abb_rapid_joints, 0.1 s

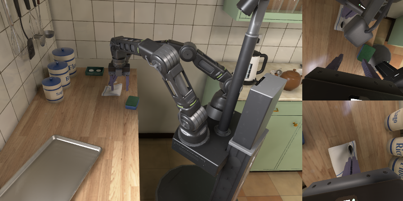R joints -37 63 -14 48 0 55 -103, 671 171 59, 32 28 -90, 67 60 43, 3. L joints -4 16 1 91 -21 76 -35, 514 237 124, 0 0 -100, -71 -70 0, 70. Torso joints 526. Camera -315 967 824, 52 -63 -58, -75 -66 5
T_ROB_R: MoveAbsJ [-37.3,63.2,-13.6,48.1,0.0,54.6,-102.5], vmax, fine, tool0;
T_ROB_R: g_MoveTo 2.8;
T_ROB_L: MoveAbsJ [-4.5,16.2,0.8,90.7,-20.8,75.6,-34.6], vmax, fine, tool0;
T_ROB_L: g_MoveTo 70.1;
Set_torso [525.9];

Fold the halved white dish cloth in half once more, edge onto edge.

T_ROB_R: MoveAbsJ [-36.4,68.6,-13.6,41.6,-0.3,56.8,-101.6], vmax, fine, tool0;
T_ROB_R: g_MoveTo 0.1;
T_ROB_L: MoveAbsJ [-4.5,16.3,0.8,90.6,-20.8,75.7,-34.6], vmax, fine, tool0;
